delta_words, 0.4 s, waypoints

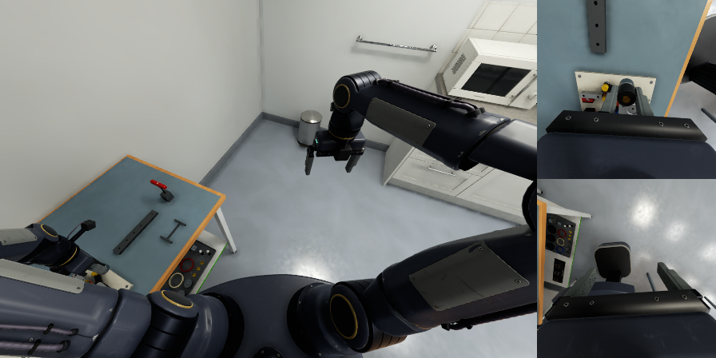R 173 404 362, 0 100 0, 100 0 8, 110. L -561 663 162, 0 100 0, 91 0 -42, 29. Base. Camera 774, 0 78 63, 100 0 0

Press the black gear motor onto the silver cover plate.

R right 0 L left 13 down 8 near 87 tipaway 0 close 29 B500500500
